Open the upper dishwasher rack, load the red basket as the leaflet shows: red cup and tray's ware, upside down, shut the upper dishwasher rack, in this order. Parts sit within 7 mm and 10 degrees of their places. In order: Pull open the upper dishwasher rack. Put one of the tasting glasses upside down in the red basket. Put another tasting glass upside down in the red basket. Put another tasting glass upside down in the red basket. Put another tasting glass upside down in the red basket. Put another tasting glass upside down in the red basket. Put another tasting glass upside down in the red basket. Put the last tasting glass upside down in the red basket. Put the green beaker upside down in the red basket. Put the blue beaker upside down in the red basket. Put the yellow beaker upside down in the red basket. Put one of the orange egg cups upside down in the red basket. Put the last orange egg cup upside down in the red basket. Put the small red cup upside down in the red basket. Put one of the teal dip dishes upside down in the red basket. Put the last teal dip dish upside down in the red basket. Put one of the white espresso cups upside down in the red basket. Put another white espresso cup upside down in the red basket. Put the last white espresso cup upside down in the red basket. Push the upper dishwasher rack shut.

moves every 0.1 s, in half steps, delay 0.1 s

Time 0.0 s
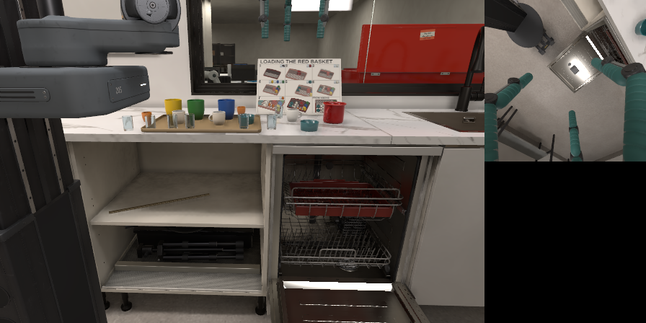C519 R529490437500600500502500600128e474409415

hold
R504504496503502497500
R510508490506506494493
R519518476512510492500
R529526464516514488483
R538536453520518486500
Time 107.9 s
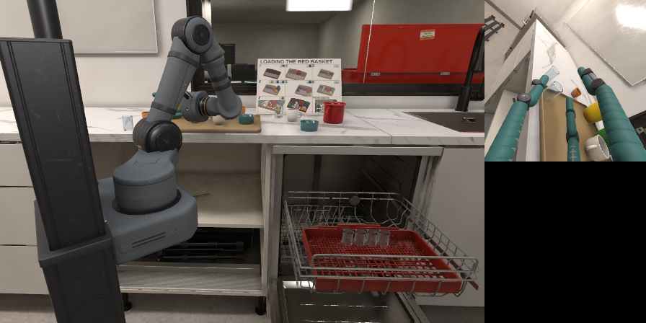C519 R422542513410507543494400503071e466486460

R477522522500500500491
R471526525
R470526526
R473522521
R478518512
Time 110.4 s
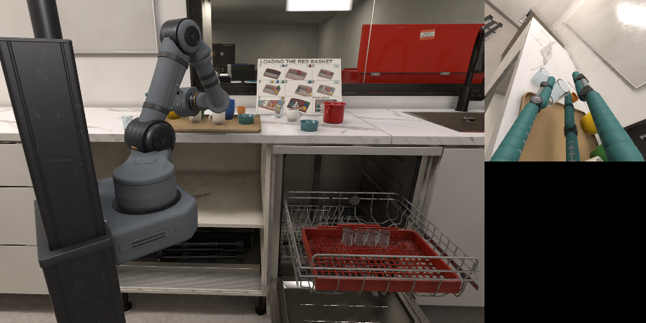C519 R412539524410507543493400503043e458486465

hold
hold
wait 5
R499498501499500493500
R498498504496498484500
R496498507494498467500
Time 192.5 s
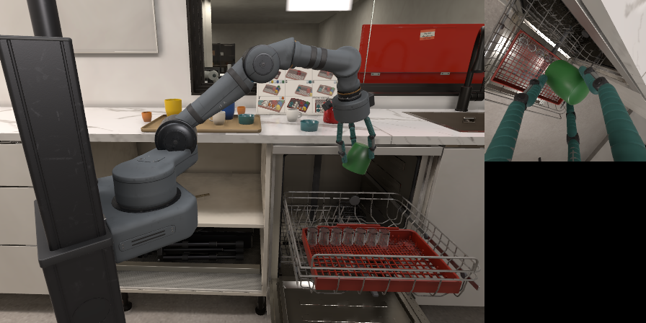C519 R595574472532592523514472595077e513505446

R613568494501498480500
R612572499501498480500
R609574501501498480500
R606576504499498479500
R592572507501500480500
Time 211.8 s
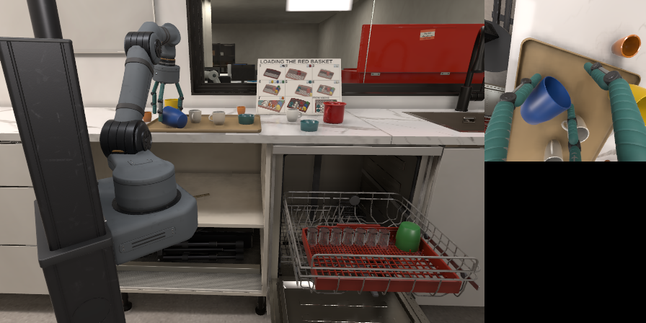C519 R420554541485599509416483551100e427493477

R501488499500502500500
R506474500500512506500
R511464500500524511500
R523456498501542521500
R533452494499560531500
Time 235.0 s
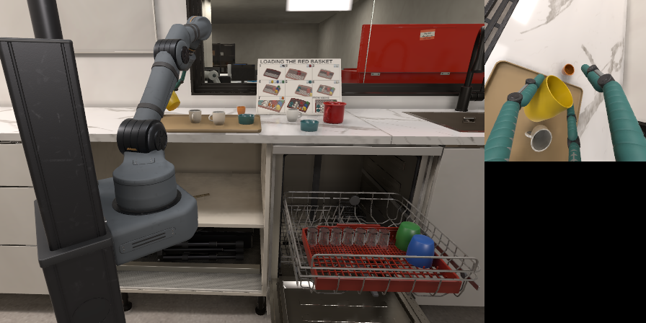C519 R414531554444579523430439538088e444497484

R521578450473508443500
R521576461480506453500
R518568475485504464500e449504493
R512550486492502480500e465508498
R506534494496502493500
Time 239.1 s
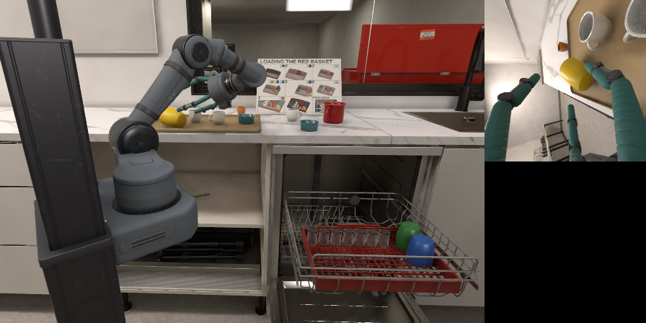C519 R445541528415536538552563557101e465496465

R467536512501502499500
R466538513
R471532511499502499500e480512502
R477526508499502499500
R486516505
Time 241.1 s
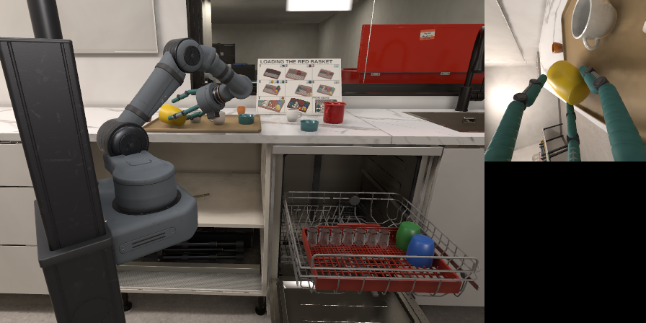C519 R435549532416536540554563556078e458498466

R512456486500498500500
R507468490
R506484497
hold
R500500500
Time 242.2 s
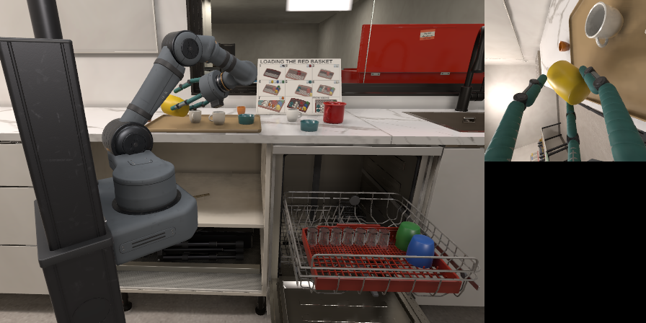C519 R441539528417539540556560557078e458493462

R584476437509498469500
R595480429509496463500
R604490426510496461500
R607498426510494461500e528494474
R608506428508492462500
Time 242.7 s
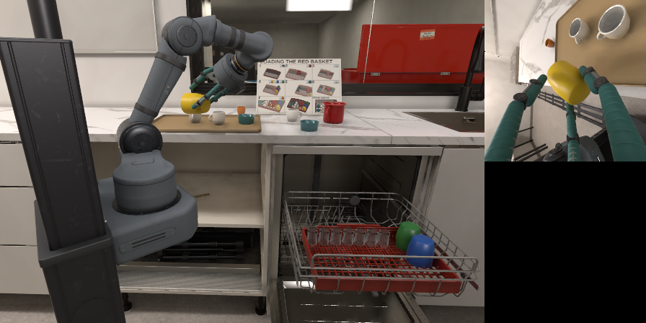C519 R463534511432558545570535562078e461486452

R608514431507492461500
R609522432504492460500
R611524431502490459500
R611528434502490462500
R611532434502490462500
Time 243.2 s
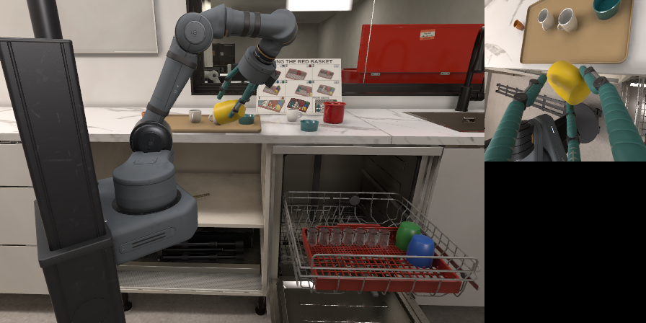C519 R493537492454577545573504569078e470486446

R609538435500490462500
R611538436498490460500
R611542436498490460500e533518482
R612544438497490462500e536522483
R609546441497490465500e536520483
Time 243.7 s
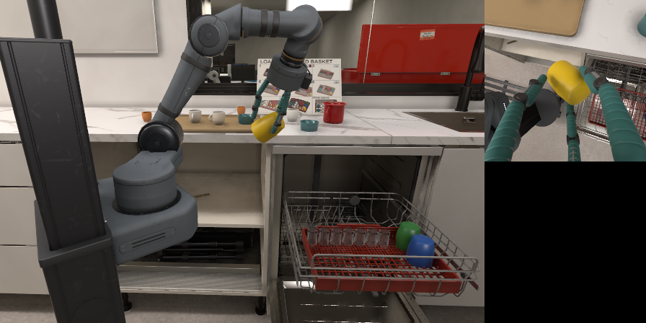C519 R523547474478588542562480576078e481488441

R610550442495490463500
R609552443494490464500
R608552445492490466500e537532481
R609556446492490466500e537538481
R609558449492492469500e539538483
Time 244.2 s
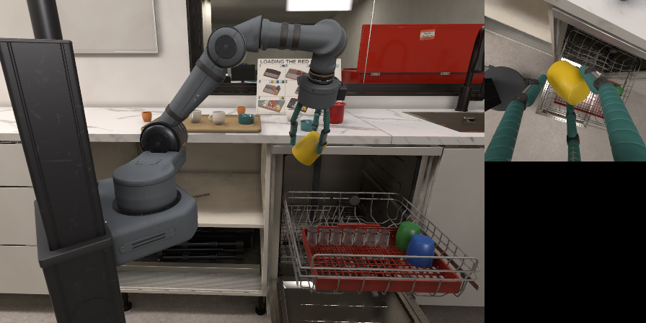C519 R552561459502593536545467583078e493495436

R607558450491492470500e544544483
R609562452491492470500
R607564456491492470500
R607564456489492471500
R606566460489492474500
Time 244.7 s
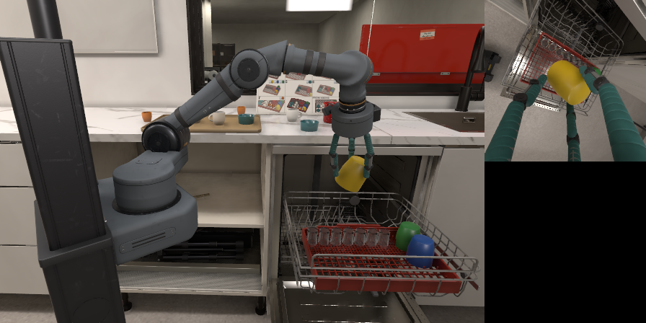C519 R581577446523593530528464589078e506508431

R604570462491492476500
R604572464491494476500
R604574467491496479500
R603576472492496480500
R601578476493496481500
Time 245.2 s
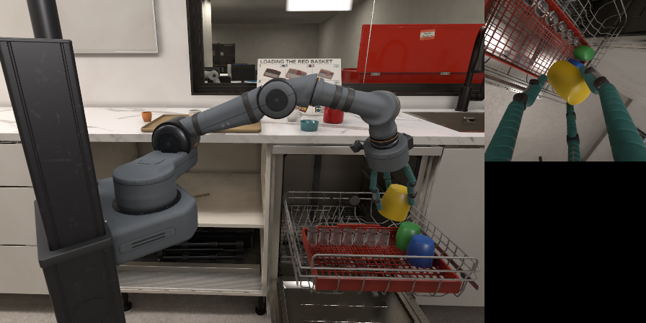C519 R610596435538589523514469594078e523525427

R598580478493496484500
R594578483495496489500
R582572488496498490500
R567560492
R544540500500500494500
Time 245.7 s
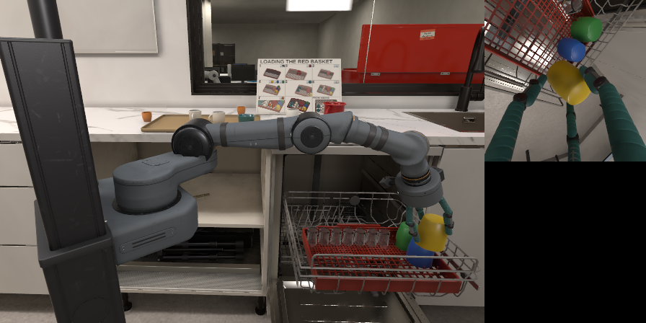C519 R635617429546586520508474596078e542545421

R528526501
R514512503502500496500
hold
hold
hold
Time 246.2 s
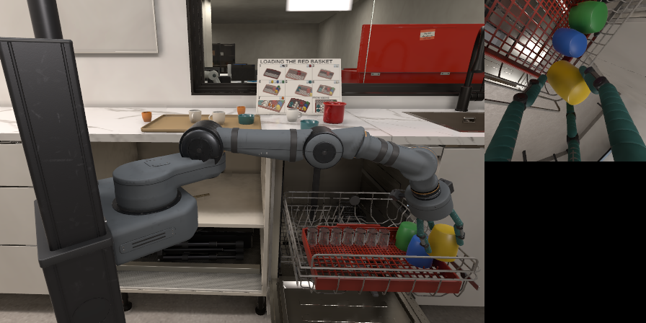C519 R642623429549585520507474596078e548551418

hold
hold
R499506501
R500514500
R501526501
R501538499
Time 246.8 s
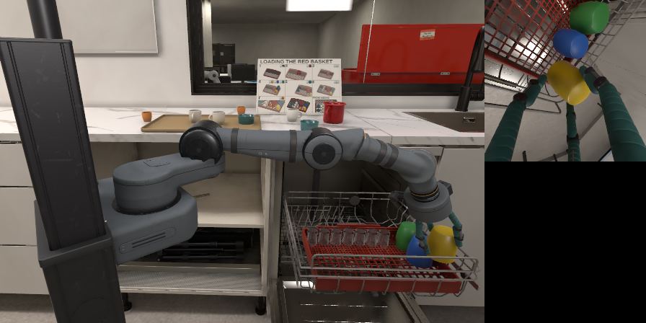C519 R642625429549585520507474596078e548552418

R501552499
R501562501e500548497
R501560501e502548496
R500554500
R500542497
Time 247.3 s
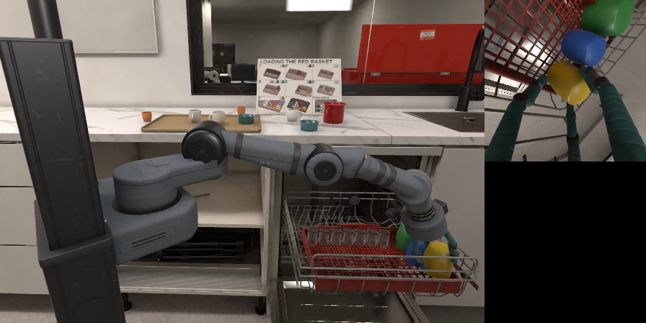C519 R642640429549585520507474596078e549562417

R500530500
R501518501
R500508500
R499504499
hold
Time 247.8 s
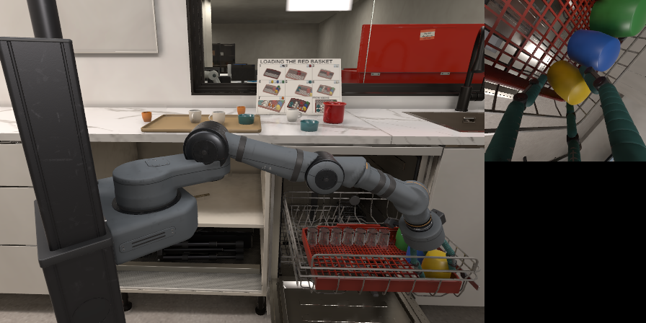C519 R642646429549585520507473596078e549567416

hold
hold
R500500500499500501514
R500500500499500501507
R500500500500500500500
hold
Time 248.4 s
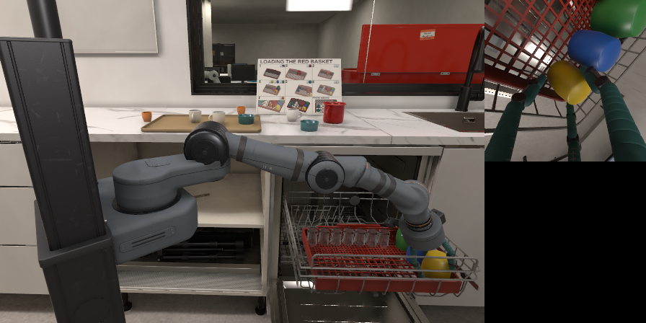C519 R642646429549585519507474596084e549567416

hold
R500500500
hold
hold
hold
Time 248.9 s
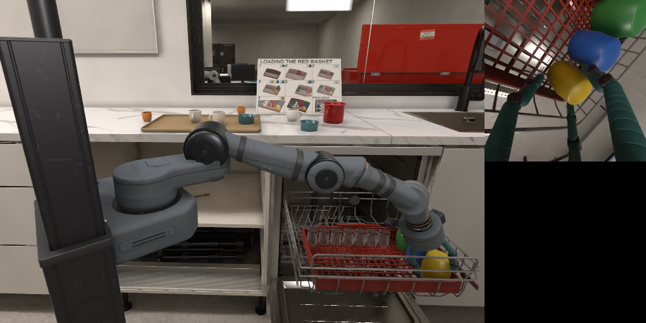C519 R642646429549585520507474596086e549567416

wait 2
R499496499
R496490498
R493478498
R490466501
R486448505
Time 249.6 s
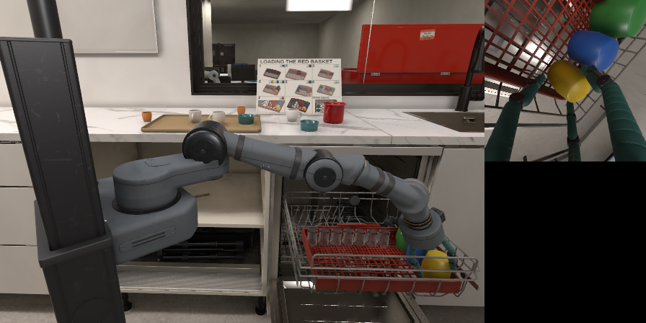C519 R641644429549585520507474596085e548565417

R480438511
R478428521
R475420529e474448530
R472414537
R471408542
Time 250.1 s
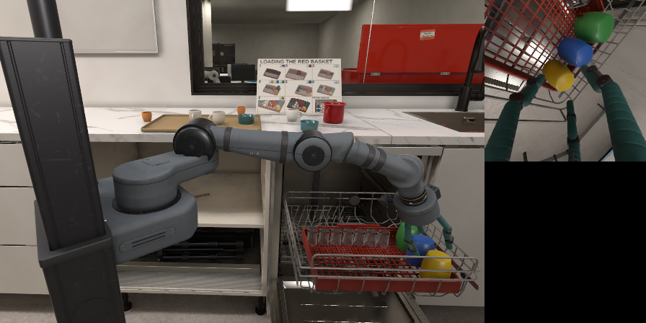C519 R636627433549585520507474596085e542553423

R466402549
R462396553499498501500
R455394557
R450394558
R446394562499498501500e447434540
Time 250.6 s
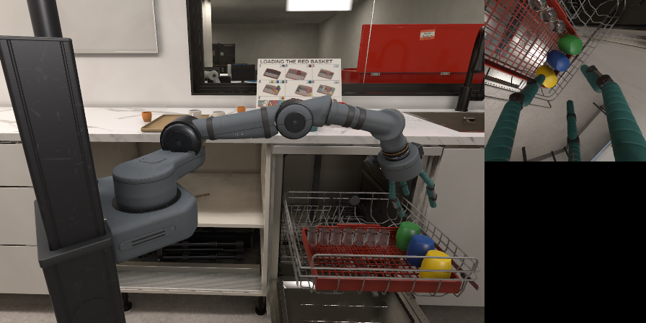C519 R626599446550584520506474596085e531534433

R445396564
R440400565499496501500
R437402565499496501500
R433406566497494500500
R430410569497494500500
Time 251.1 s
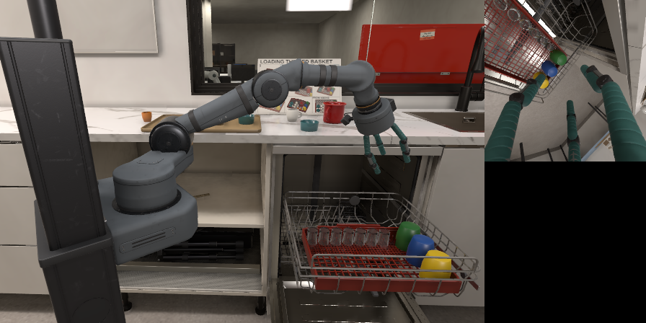C519 R610572462550584521503475597085e515517443

R427412569497492500500
R425414569496490501500
R420418570494490500500e443458532
R417422573494488497500e440466532
R416426571494486497500
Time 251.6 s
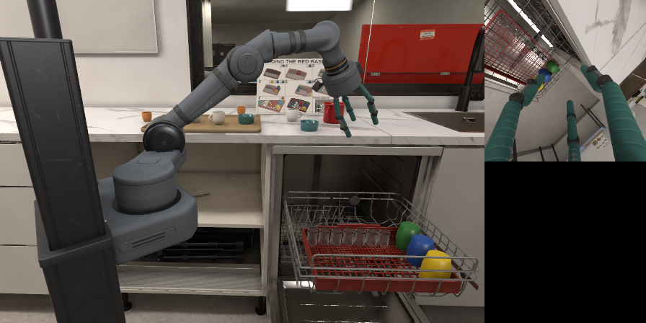C519 R590548481550584522495478597085e499503452

R412428570494484497500
R412434570494482497500
R406436573493480496500
R405440571492478494500
R402444571490476493500
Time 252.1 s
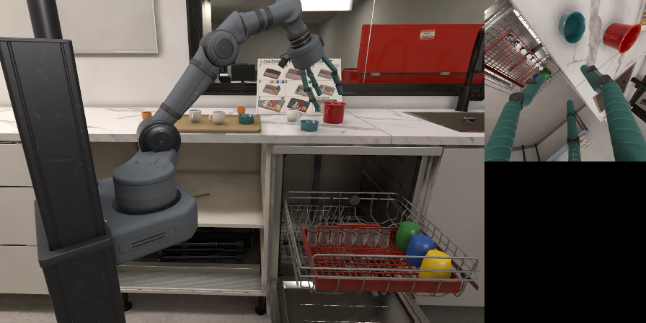C519 R566529500550583525479483596085e482493458

R401448570489474491500
R398454570490470490496
R396458568489468488500
R392460567486464485494e443494521
R392464567485460484500e444496520
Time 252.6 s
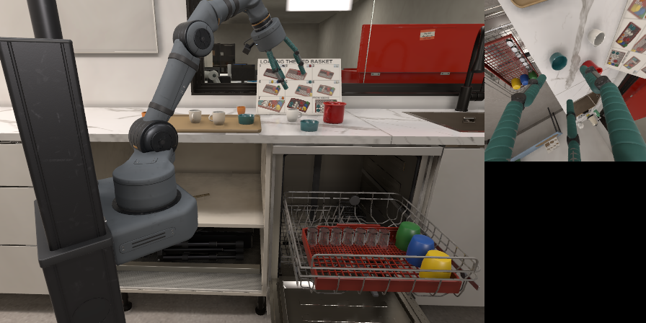C519 R539515518551580530454496588081e465487463

R391470565483458483500
R388474562482456481500
R385480562481452477500
R384484561479446473500
R383488556477444470500
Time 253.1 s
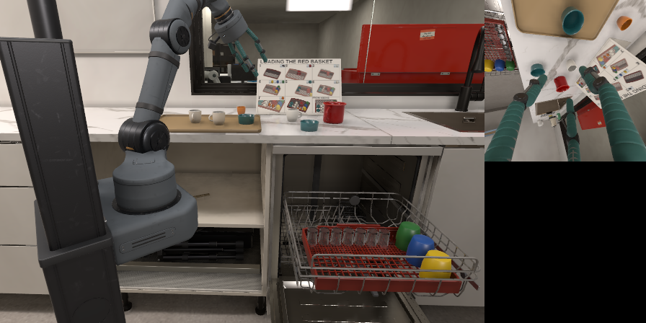C519 R508507536552576539424521561077e448486466

R381494555474440464500
R380500553471436458500
R378506549470432454500
R381510544469430450500
R387514538467430445500e436496470
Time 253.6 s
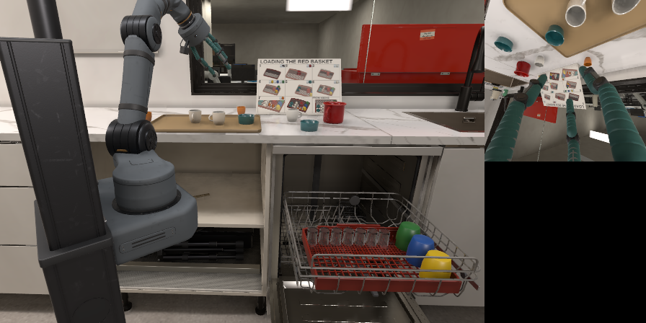C519 R475506550552569551420560502077e430484462

R392518534468430443500e441498470
R395522528468432437500e451496469
R402524524468434434500e464494471
R409526520466438433500e472494477
R413530516468440431500e481494483
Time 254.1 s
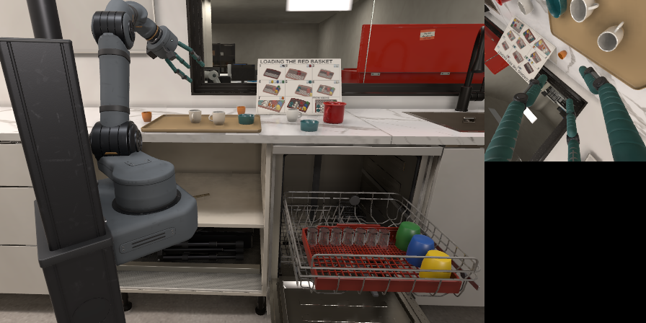C519 R446511559551556565483581443077e415483454

R418532512468442428500e482496484
R422534508468446426500e485498490
R425536505468448423500e482500495
R431536502469452421500e483502500
R434536500471454420500e480504505
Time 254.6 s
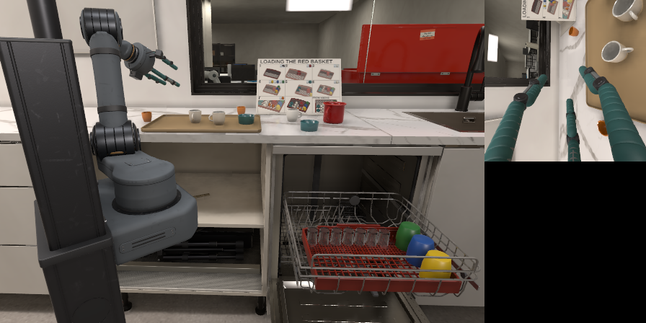C519 R423520562548543577565541437077e410482451

R438538498471456417500e479506509
R439540497472460416500e473508512
R441540493473464413500e471512516
R442540491474466412500e466514519
R448540492475470410500e463518522
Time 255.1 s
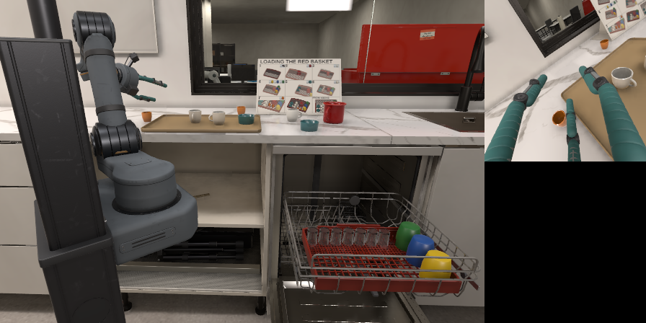C519 R405530561543527586587461469077e403484453

R449542487477474409500e460522524
R451542486478476410500e458526526
R458538488481480419500e461524523
R466532488485484429500
R475522491487488449500
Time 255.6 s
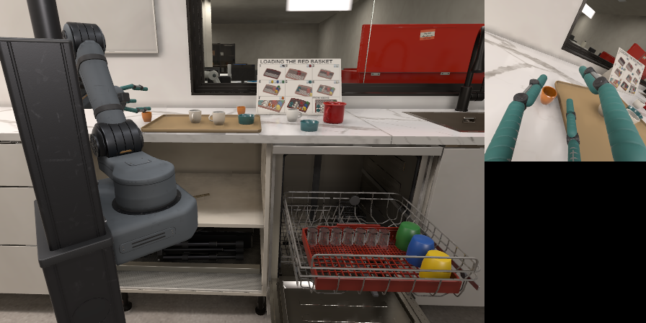C519 R392541557537511592530405500077e393490459

R483514494492494469500
R493506498498498486500
hold
hold
hold
